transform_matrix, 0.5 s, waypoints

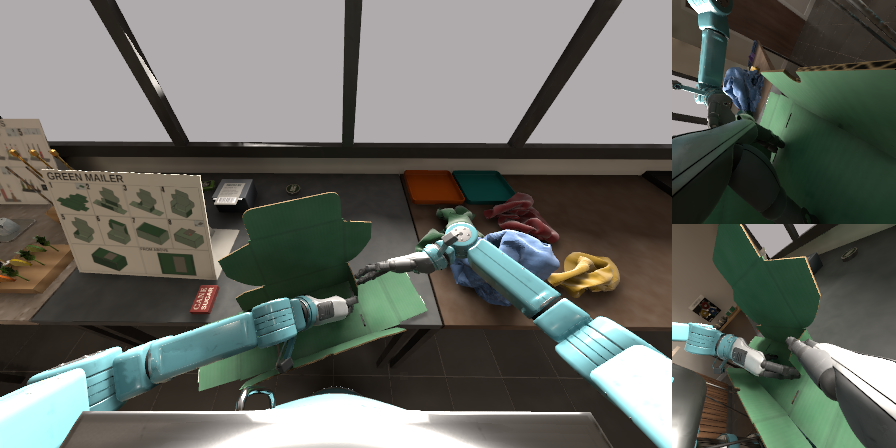R 330 -118 952, -84 48 -24, 54 73 -41, 25, tips 52 103 78, 27 139 99, 4 147 109. L 340 15 866, 44 6 -90, -19 98 -2, 96, tips 17 11 122, 21 -102 125, 4 -107 125. Base. Head 0 49. Camera 117 -1 1453, 66 0 -75, 0 -100 0
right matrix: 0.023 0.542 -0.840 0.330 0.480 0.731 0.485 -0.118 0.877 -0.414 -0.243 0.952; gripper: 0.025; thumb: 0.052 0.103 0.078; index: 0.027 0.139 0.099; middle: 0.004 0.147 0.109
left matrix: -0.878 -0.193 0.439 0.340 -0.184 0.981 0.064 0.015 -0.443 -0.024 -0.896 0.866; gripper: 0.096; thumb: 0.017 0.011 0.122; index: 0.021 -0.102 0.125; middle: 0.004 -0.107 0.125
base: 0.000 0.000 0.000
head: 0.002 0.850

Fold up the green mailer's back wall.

right matrix: -0.041 0.511 -0.858 0.339 0.506 0.751 0.423 -0.153 0.861 -0.417 -0.290 0.949; gripper: 0.024; index: 0.027 0.138 0.101; middle: 0.005 0.147 0.109
left matrix: -0.884 -0.186 0.429 0.339 -0.167 0.983 0.081 0.017 -0.437 0.000 -0.899 0.854; gripper: 0.090; thumb: 0.019 0.008 0.122; index: 0.027 -0.089 0.128; middle: 0.003 -0.114 0.123
head: 0.004 0.849
